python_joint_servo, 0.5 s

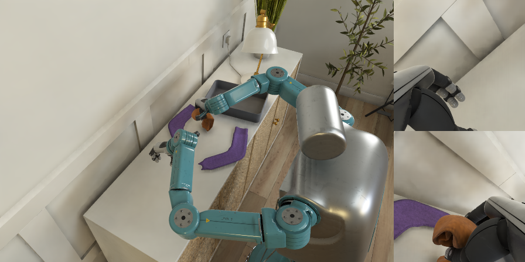R joints 109 24 -96 91 -131 96 -79, 647 -162 104, 14 -10 -98, 81 -57 17, 10, tips 15 34 124, 21 58 125, 4 60 125. L joints 91 29 -70 94 45 -88 63, 638 130 89, 2 0 -100, -100 -9 -2, 47, tips 15 -16 124, 21 -78 125, 4 -78 125. Torso joints 193. Base. Camera 116 719 1063, 37 -59 -72, -85 -53 0
right.servo_j([1.905, 0.424, -1.672, 1.592, -2.288, 1.675, -1.387])
right.gripper.move(0.010)
right.move_thumb(0.015, 0.034, 0.124)
right.move_index(0.021, 0.058, 0.125)
right.move_middle(0.004, 0.060, 0.125)
left.servo_j([1.585, 0.498, -1.216, 1.635, 0.785, -1.538, 1.100])
left.gripper.move(0.047)
left.move_thumb(0.015, -0.016, 0.124)
left.move_index(0.021, -0.078, 0.125)
left.move_middle(0.004, -0.078, 0.125)
torso.move(0.193)
base.move(0.000, 0.000, 0.000)

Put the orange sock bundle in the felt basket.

right.servo_j([1.904, 0.425, -1.672, 1.591, -2.288, 1.673, -1.388])
right.gripper.move(0.009)
right.move_thumb(0.015, 0.035, 0.124)
right.move_middle(0.004, 0.059, 0.124)
left.servo_j([1.585, 0.496, -1.216, 1.632, 0.784, -1.538, 1.100])
base.move(0.004, -0.010, -0.020)
